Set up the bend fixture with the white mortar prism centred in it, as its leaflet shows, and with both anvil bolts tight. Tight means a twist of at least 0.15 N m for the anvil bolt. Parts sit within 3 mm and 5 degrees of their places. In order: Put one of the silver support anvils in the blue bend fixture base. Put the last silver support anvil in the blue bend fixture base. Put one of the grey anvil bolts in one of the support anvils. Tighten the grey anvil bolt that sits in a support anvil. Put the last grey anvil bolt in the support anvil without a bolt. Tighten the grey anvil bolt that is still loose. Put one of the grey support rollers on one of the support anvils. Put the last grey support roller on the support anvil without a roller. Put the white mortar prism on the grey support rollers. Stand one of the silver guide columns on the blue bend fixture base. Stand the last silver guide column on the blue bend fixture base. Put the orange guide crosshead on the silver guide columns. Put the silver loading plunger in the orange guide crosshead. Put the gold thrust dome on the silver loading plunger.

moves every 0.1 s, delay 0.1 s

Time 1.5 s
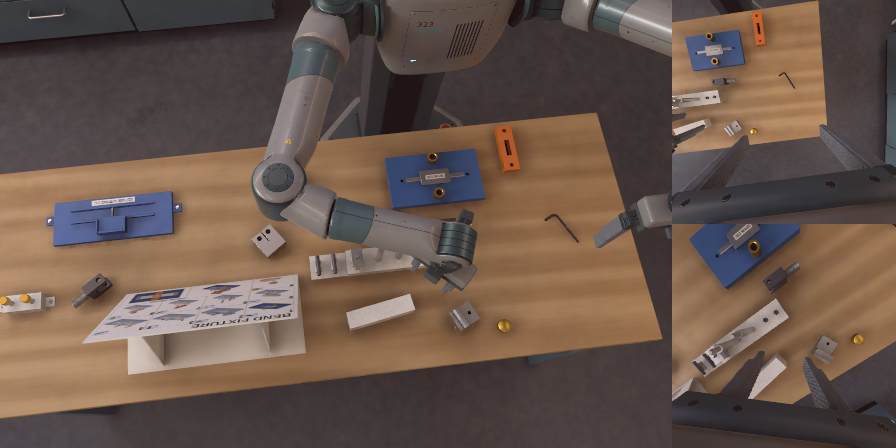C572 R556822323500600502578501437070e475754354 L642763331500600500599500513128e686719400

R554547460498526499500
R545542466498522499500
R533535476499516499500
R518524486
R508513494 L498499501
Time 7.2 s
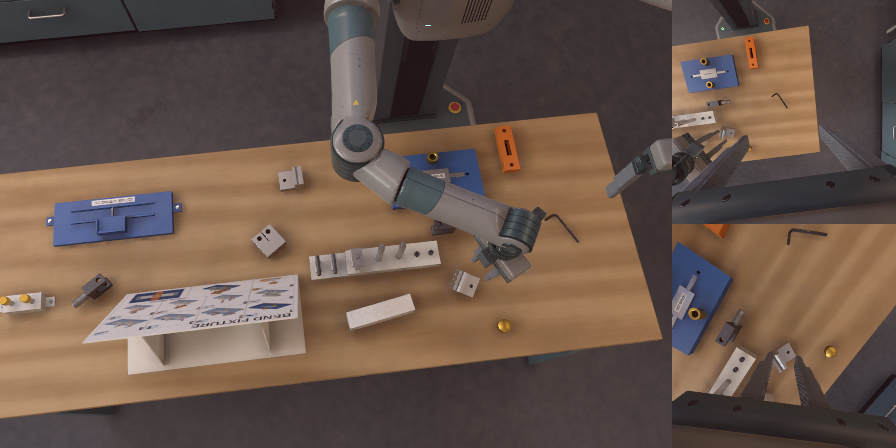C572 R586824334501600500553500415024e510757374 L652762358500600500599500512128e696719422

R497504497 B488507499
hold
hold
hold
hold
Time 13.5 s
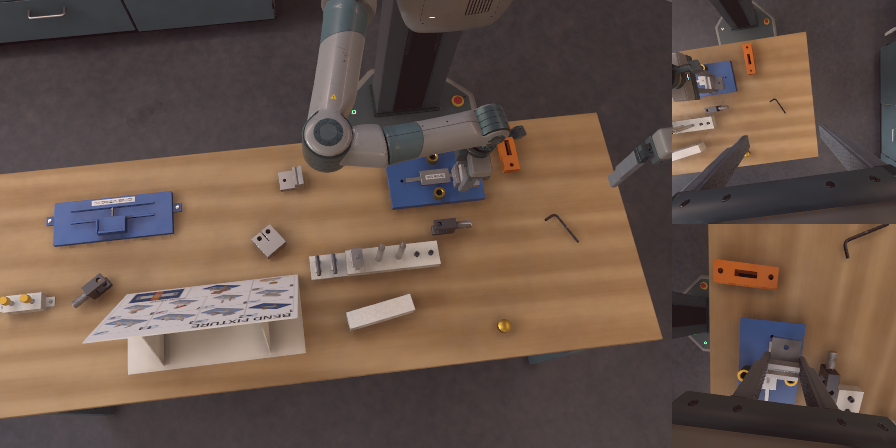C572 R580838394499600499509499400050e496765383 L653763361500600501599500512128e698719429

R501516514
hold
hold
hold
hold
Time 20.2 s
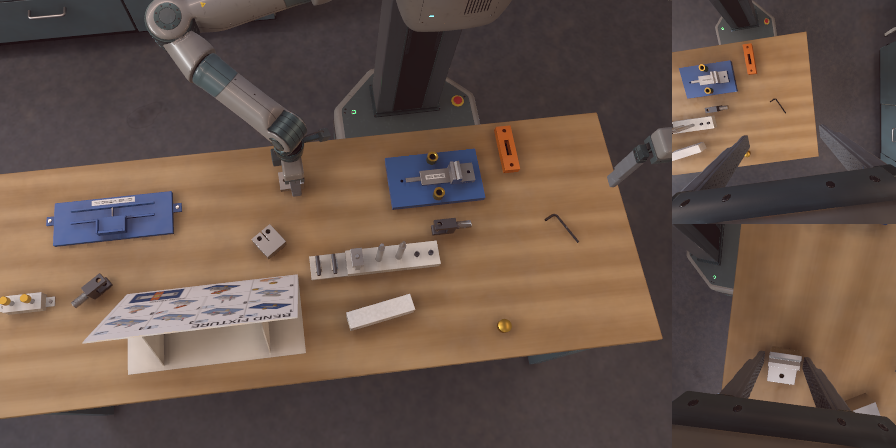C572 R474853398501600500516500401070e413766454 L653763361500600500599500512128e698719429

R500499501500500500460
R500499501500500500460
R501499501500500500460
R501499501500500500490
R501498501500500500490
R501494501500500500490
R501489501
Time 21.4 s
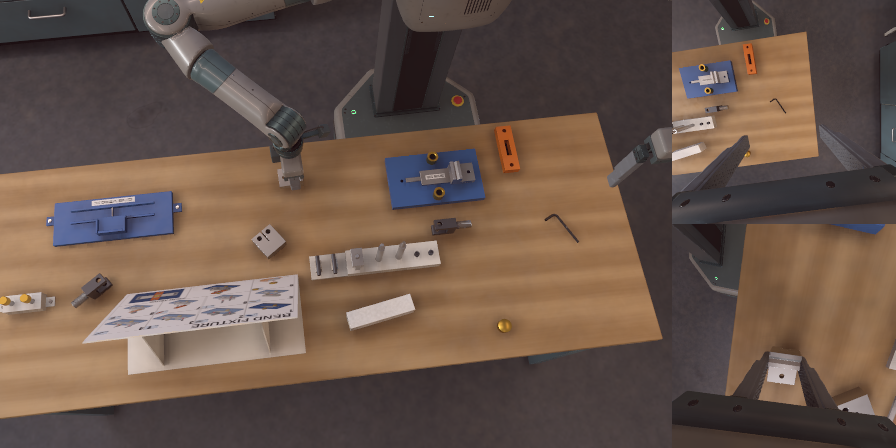C572 R474847398501600500516500401050e413764455 L653763361500600500599500512128e699719429

hold
hold
hold
R510487500
R520475499
R536459499
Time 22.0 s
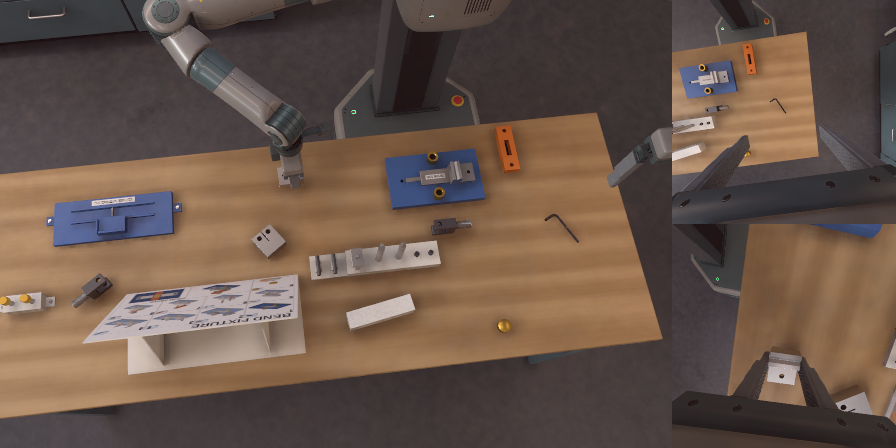C572 R475845398501600501516500401050e413763455 L653763361500600501599500512128e699719429

R548449499500501501500
R562447498e525487443 Le498500498
R572453497e536485430
R580465498500501500500e543485425
R584478500500501500500e552488422
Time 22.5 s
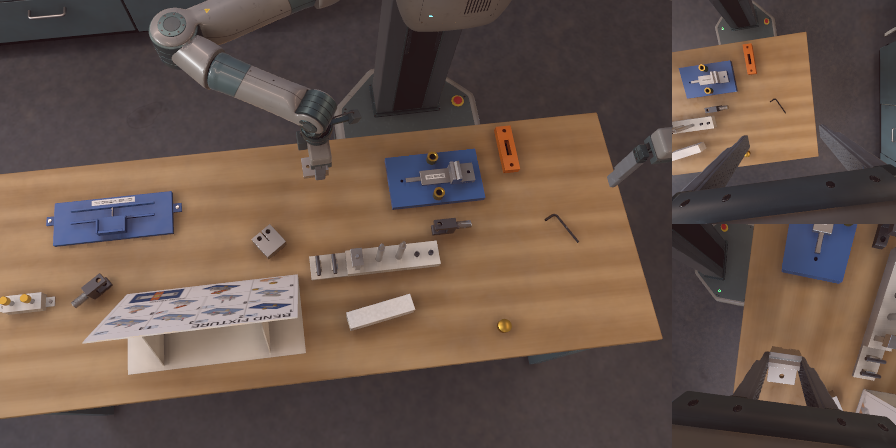C572 R494828397500600500515500401050e420760438 L653763361500600501599500512128e699719429

R586490501500502500500e561493422
R587500500e569498424
R585516501e571506431
R580530501500501499500
R571541500
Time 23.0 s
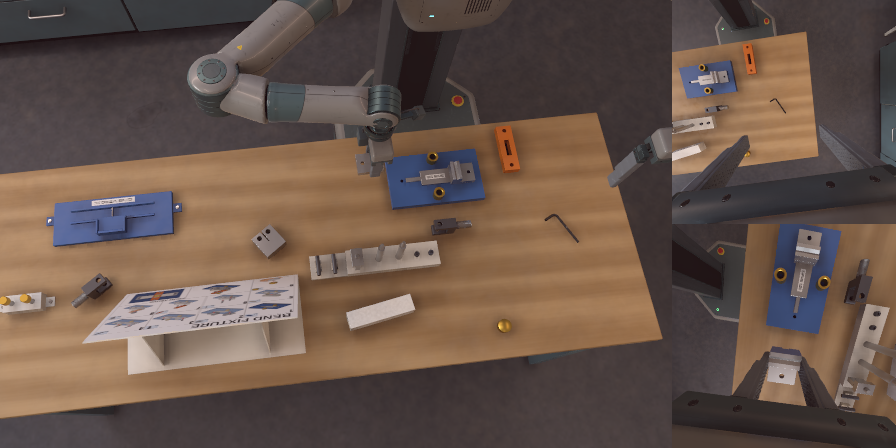C572 R527825397499600500514501401050e444757408 L653763361500600500599500512128e699719429

R561544500499501499500
R544541500499501499500
R528534501
R513522501
hold
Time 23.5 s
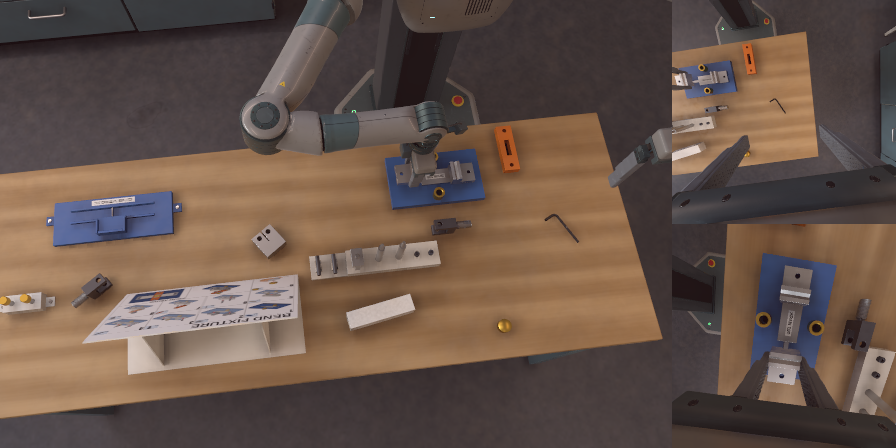C572 R550841397500600500512500401050e466767393 L653763361500600501599500512128e698719429

hold
hold
hold
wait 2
R499498501
R498498501
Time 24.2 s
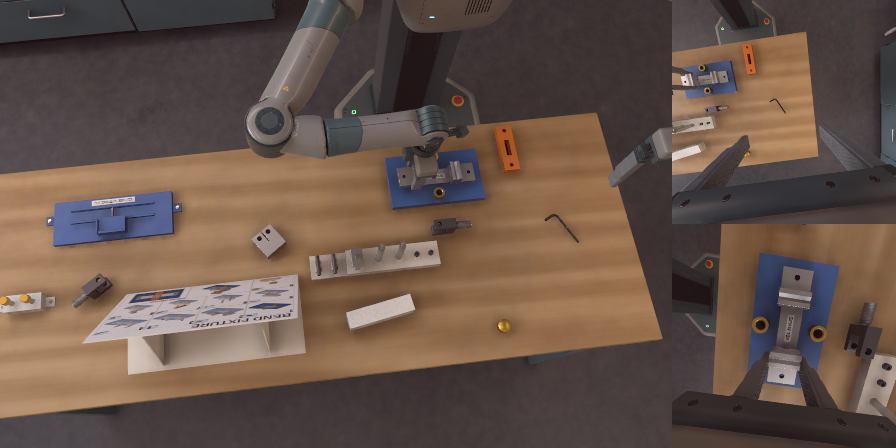C572 R551844397500600500512500401050e467770393 L653763361500600500599500512128e698719429

hold
R499498501
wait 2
R499500500
R498503500500501500500
R497505500
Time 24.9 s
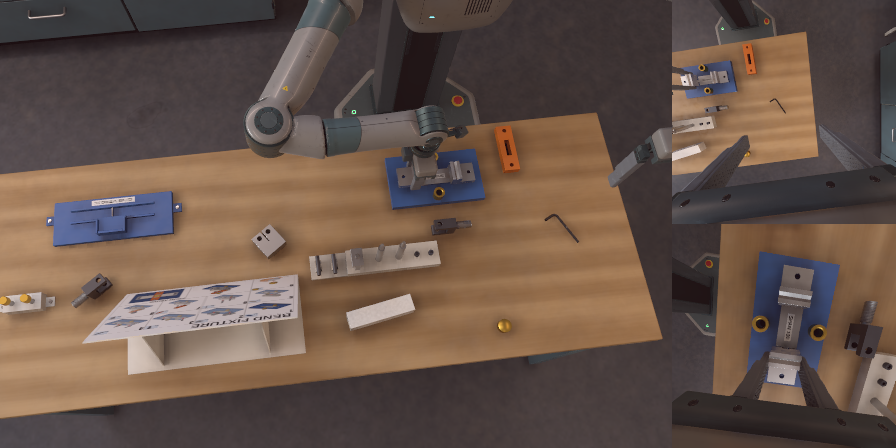C572 R551844397500600500512500401050e467770393 L653763361500600500599500512128e698719429

R498506500
R499505500
R501505501
R502503501
R503501501
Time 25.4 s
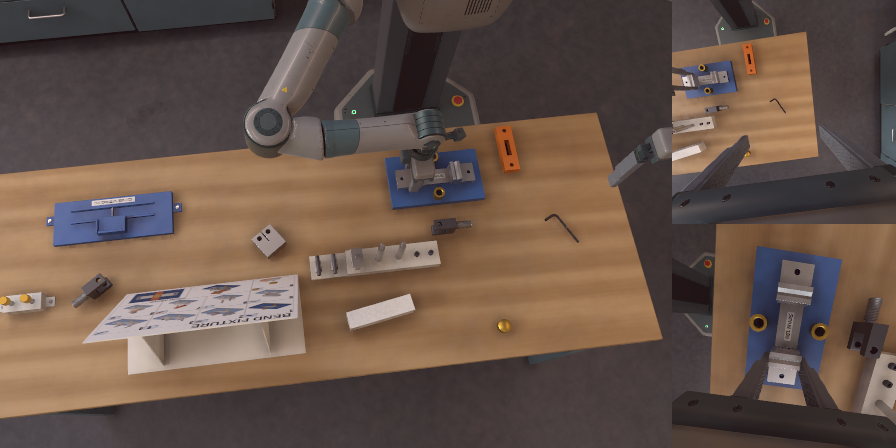C572 R550847396500600500511500401050e466772394 L653763361500600500599500512128e698719429

R503500501
hold
hold
R501501501500500500520
hold
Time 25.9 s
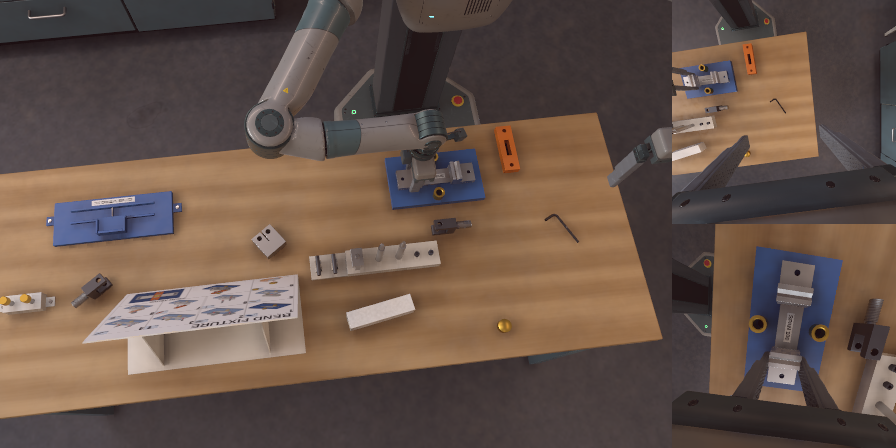C572 R551847396500600500511500401050e467772394 L653763361500600500599500512128e698719429

R501501501
hold
R500498501
R499488502
R500475500
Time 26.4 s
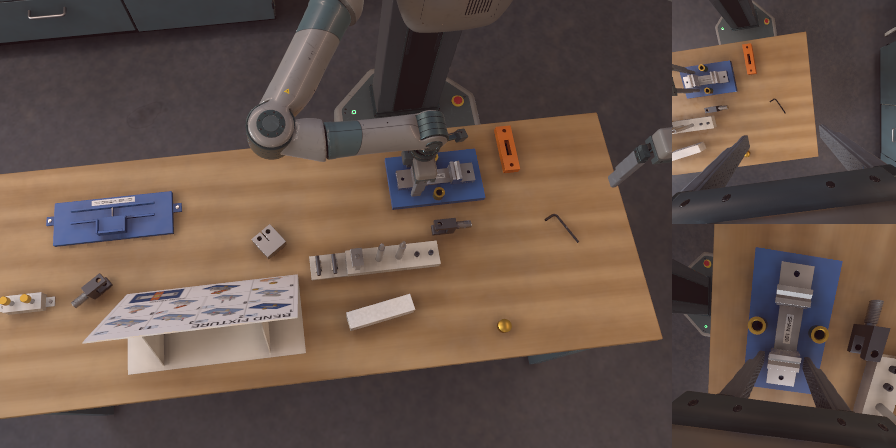C572 R551848396500600500511500401070e467772393 L653763361500600501599500512128e698719429

R500460492500497500500e500472498
R500453481500494500500
R499460461500488500500
R498474443500482500500
R498487430500478500500
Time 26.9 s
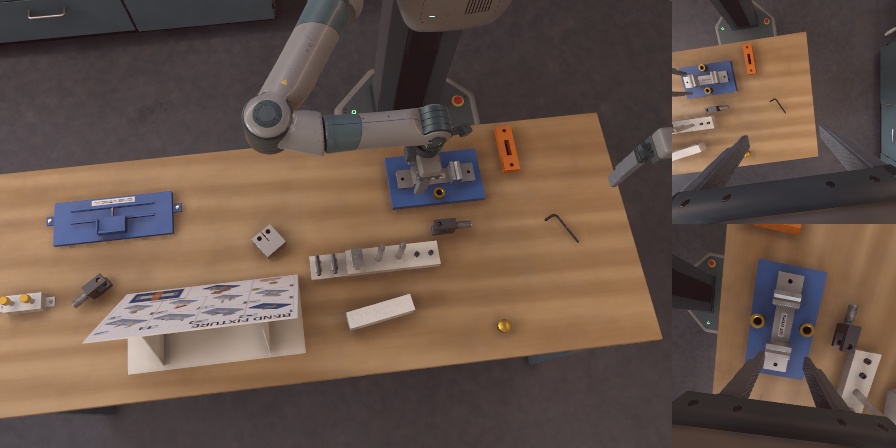C572 R551835391500600500517500401070e467763393 L653763361500600500599500512128e699719429

R499494423500476500460
R499497421500475500460
R499501422499476500473e522499490
R498513432499479500500
R498524445498483500500
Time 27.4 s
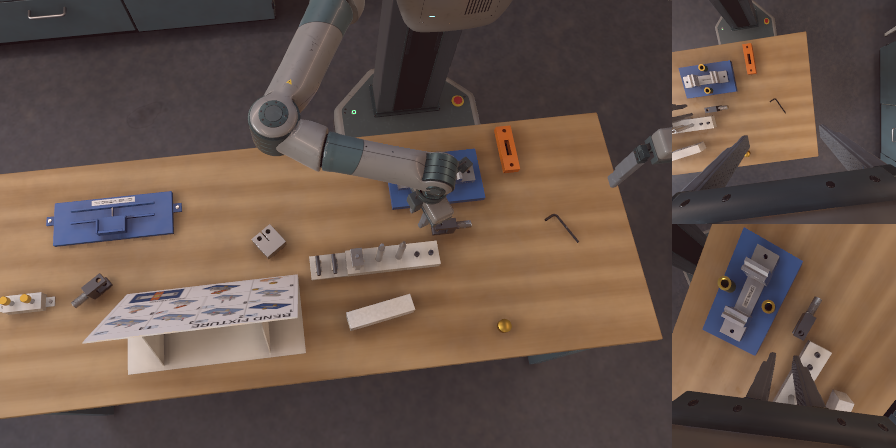C572 R551832362500600502547502412028e472762391 L653763361500600500599500512128e699719429

R498530464498488500500
R498529479498493500500
R499520491
hold
R500503500
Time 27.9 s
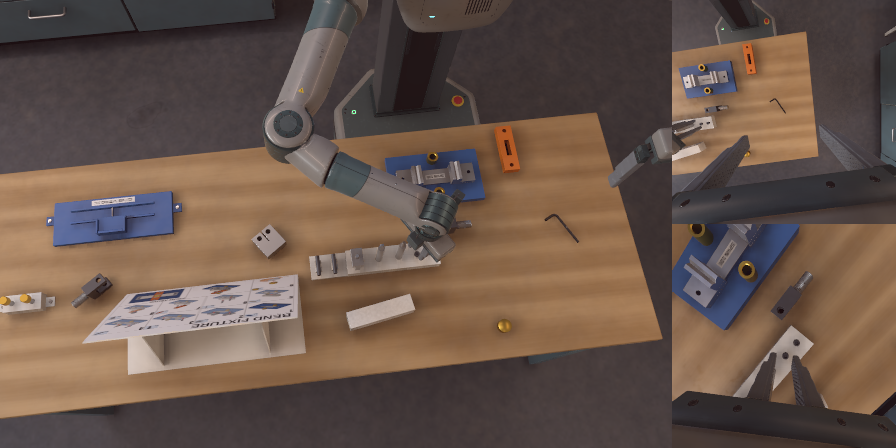C572 R551841347500600501561501421028e477766389 L653763361500600500599500512128e699719429

hold
hold
hold
R500507501
R500514502500499499500
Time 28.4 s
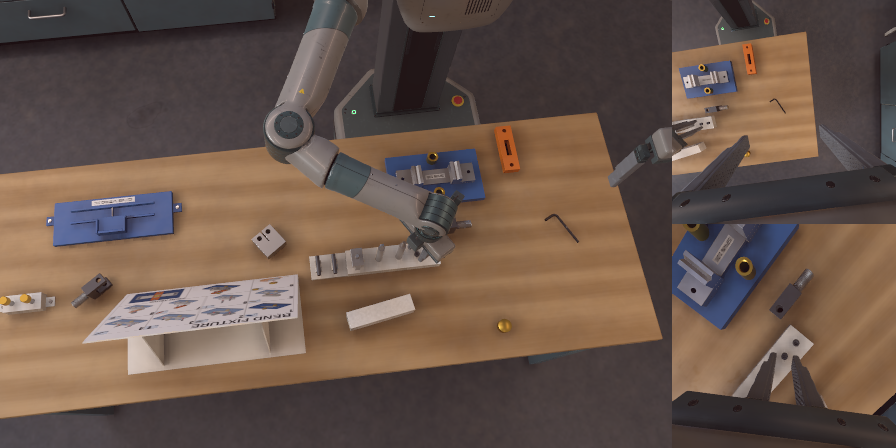C572 R551842346500600500561500421028e477767389 L653763361500600500599500512128e699719429

R501517502
R500515501
R500509500
hold
hold
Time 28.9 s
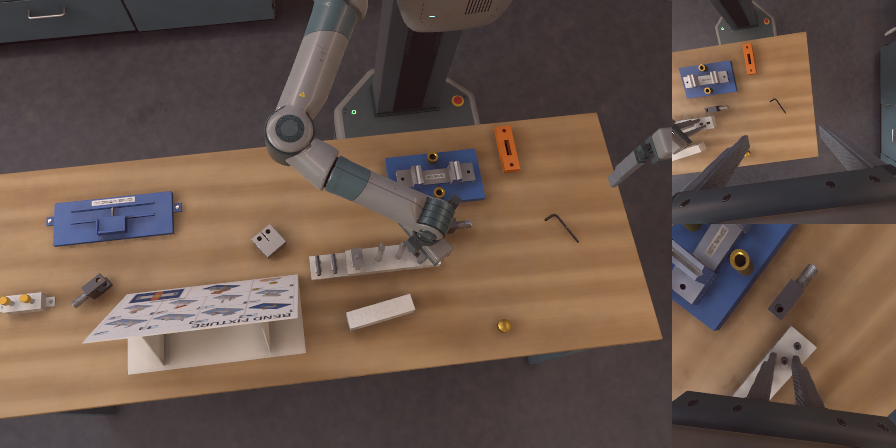C572 R551848346501600501562500421028e477770389 L653763361500600500599500512128e699719429

hold
R500501501500500500472
hold
hold
hold
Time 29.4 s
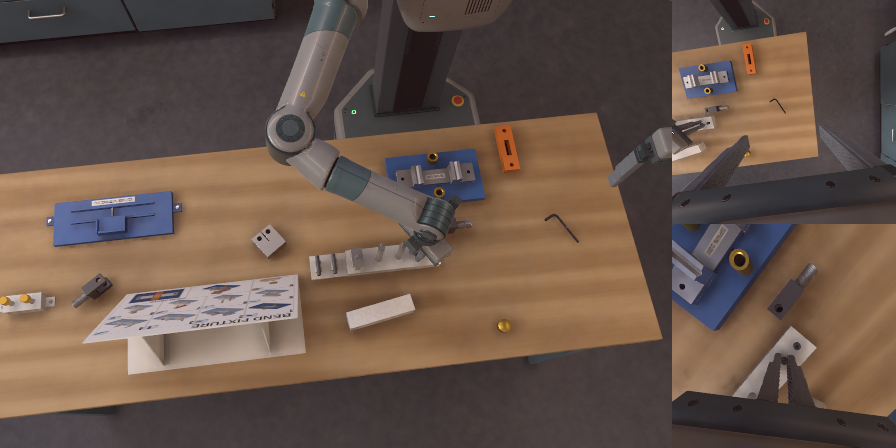C572 R551848346501600501562500421012e477770389 L653763361500600500599500512128e699719429

R500499501
R500497501
R500492501
R500486501
R500481501
R500479501
R500481501
hold
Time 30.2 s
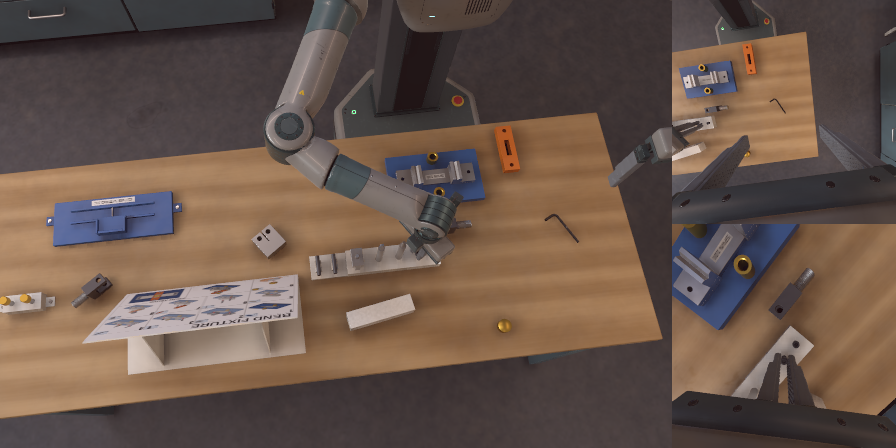C572 R551843346501600501562500421012e477767389 L653763361500600500599500512128e699719429

hold
hold
hold
R498488508500491500500
R497477517500480500500
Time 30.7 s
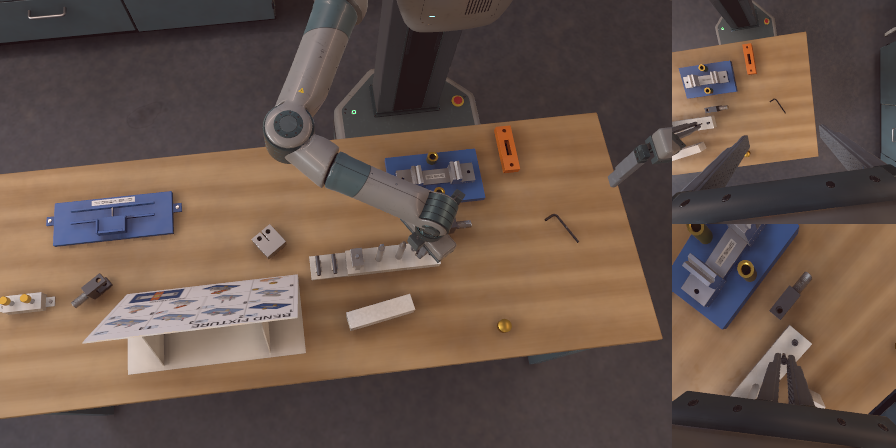C572 R551840346501600501562500421012e477766389 L653763361500600500599500512128e699719429

R495464529499466500500
R495458539500455500500
R494461546500449500500
R493468549501445500500e481483509
R493480550501444501500e481489509
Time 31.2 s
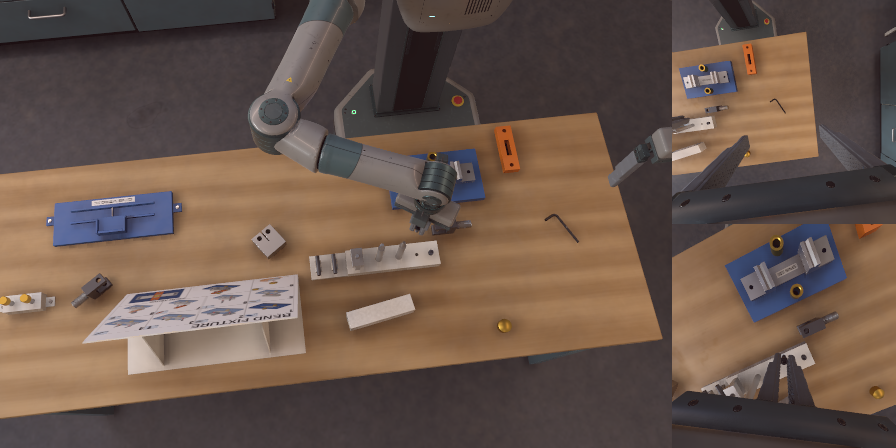C572 R550827359501600499592499462012e471760391 L653763362500600500599500512128e699719429

R493488549501444501500e484494508
R493496548500444501500e484500508
R494501548500444500500e488503507
R494509548501444500500e487505507
R495516547501444500500
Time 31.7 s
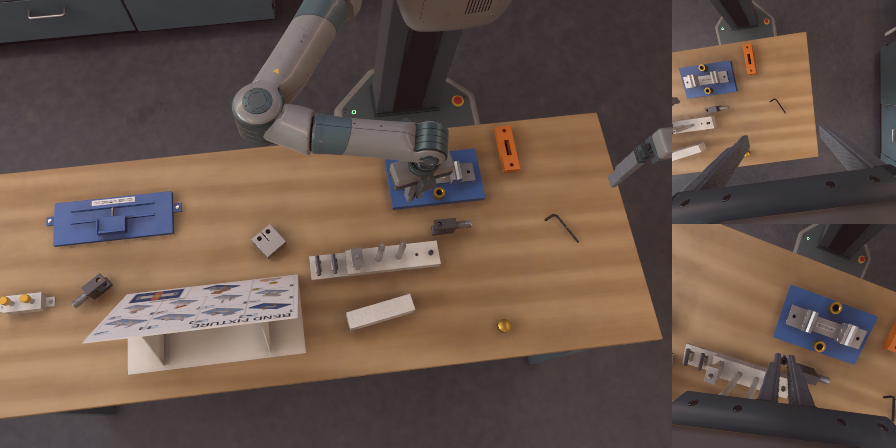C572 R547824378500600499593500537012e463757395 L653763361500600501599500512128e699718429

R495527547501444501500
R495533545500447500500
R496535536500459500500
R498531524500473500500
R499520513500486500500
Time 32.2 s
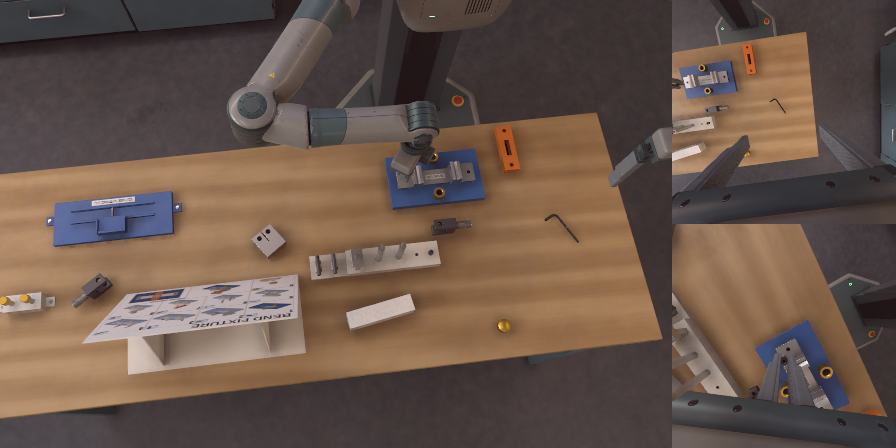C572 R545835394500600500547500588012e460763397 L653763361500600501599500512128e699719429

hold
R500503503
hold
hold
hold
R499502500501500501500
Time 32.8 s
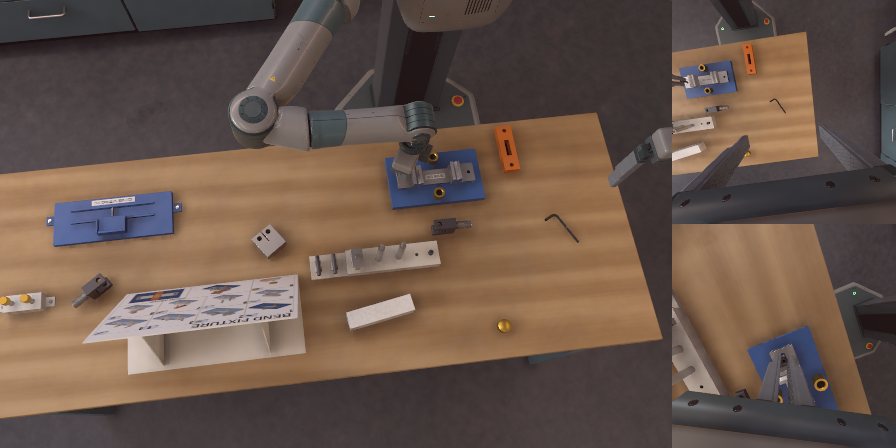C572 R545839396500600500540500592012e459766397 L653763361500600500599500512128e699719429

R498505499
R498507499
R499507500
hold
R500502501
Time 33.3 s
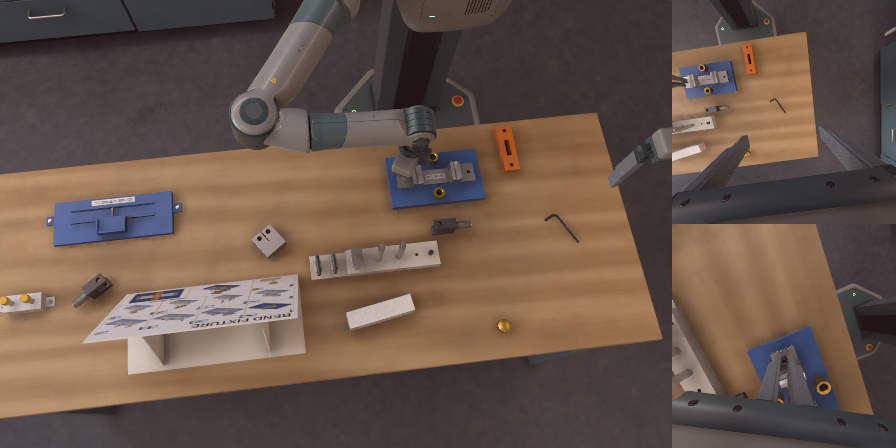C572 R544841396499600501540500592012e460768397 L653763361500600500599500512128e699719429

hold
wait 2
R500502501
R500504501
R500506501
R500507501500503500500
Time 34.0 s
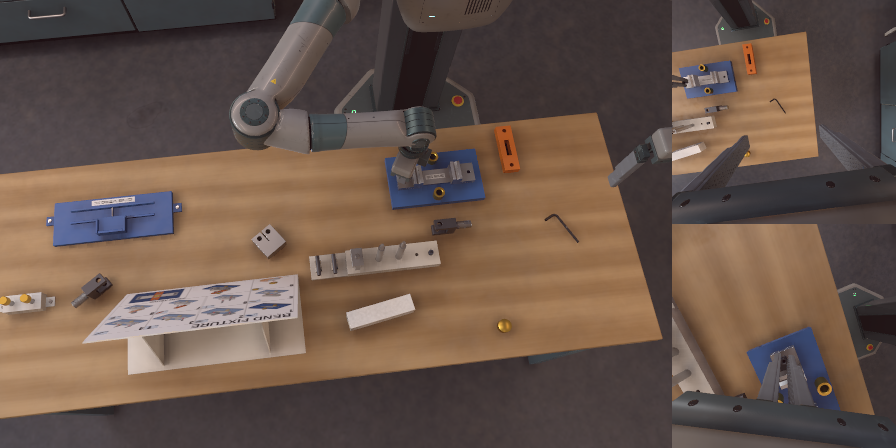C572 R544842396499600501540500592012e460768397 L653763361500600500599500512128e699719429

R500505501500519500500
R500503500500538500500e502503500
R500502500500554500500
R499502500500561501500
R499502500500563501500
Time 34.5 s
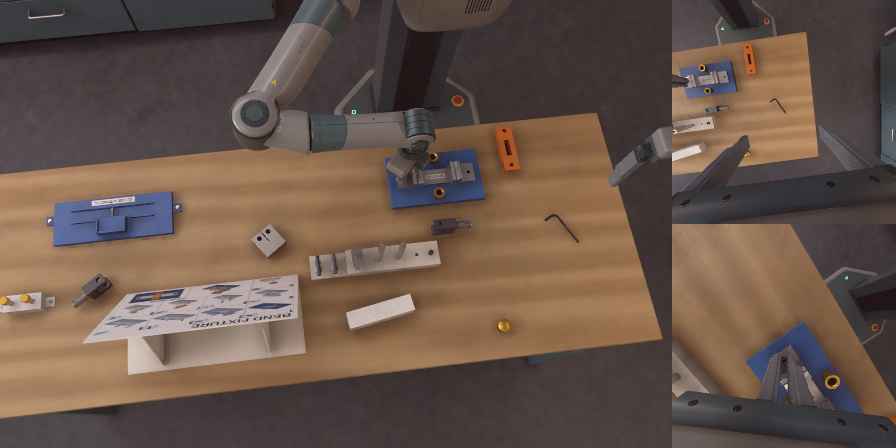C572 R544844396499600501566500575012e460770397 L653763362500600500599500512128e699719429

R499502500500561501515
R499502500499545501500
R500502500499526500491
hold
R501499501500503500500
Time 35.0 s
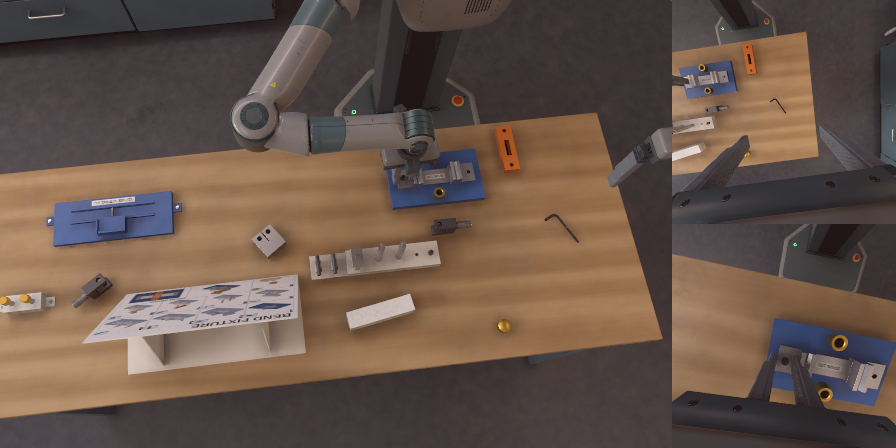C572 R544845396499600501599501514019e460773398 L653763361500600501599500512128e699719429

hold
hold
hold
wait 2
R502499502
R504498503
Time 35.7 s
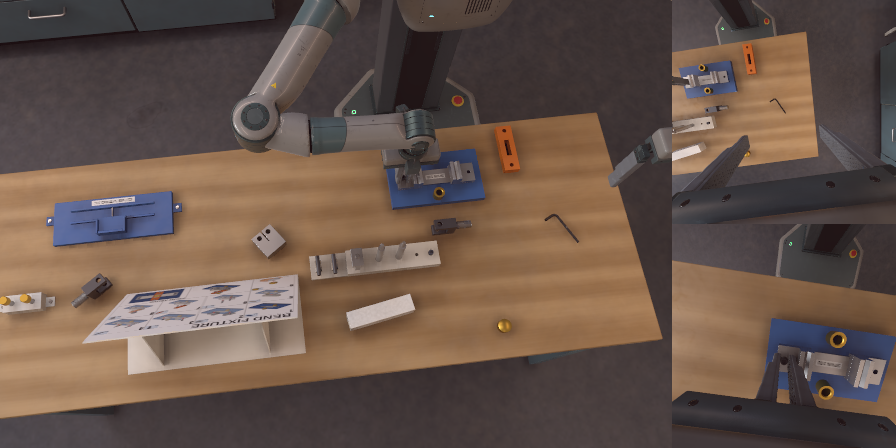C572 R544845396499600501599501512014e460773398 L653763361500600500599500512128e699719429

R504498508
R502499513
R496499513
R492499509
R492499499
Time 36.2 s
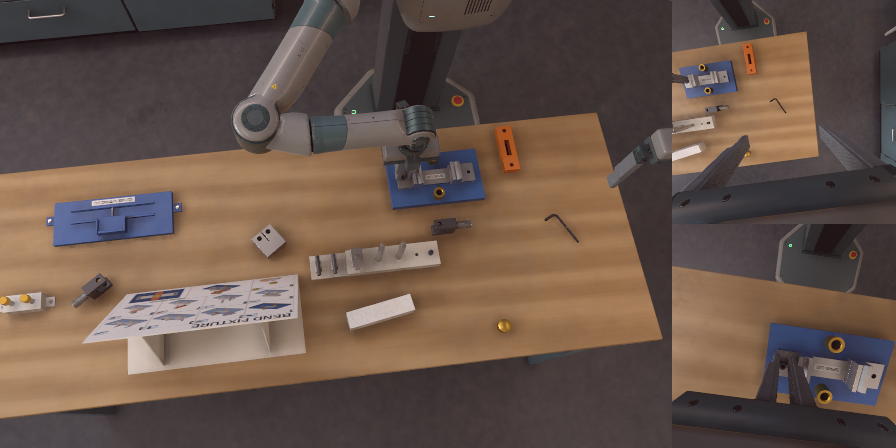C572 R544845398499600501599501512014e460773397 L653763361500600501599500512128e699719429

R495499490
R496499483
R498499480
R502499485
R505499493
